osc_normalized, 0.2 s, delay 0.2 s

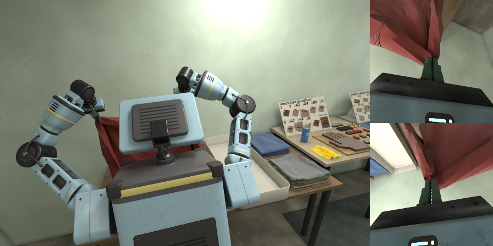R 501 -157 596, 55 0 -83, 0 100 0, 4. L 468 313 599, 55 8 -83, -13 99 1, 3. Base. Camera -474 -6 906, 91 -13 -40, -19 -98 -9

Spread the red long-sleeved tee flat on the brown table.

[-0.041, 0.014, 0.165, 0.001, -0.064, 0.005, 0.93, -0.086, 0.008, 0.164, 0.010, -0.077, 0.031, 0.98, 0.000, 0.000, 0.000]
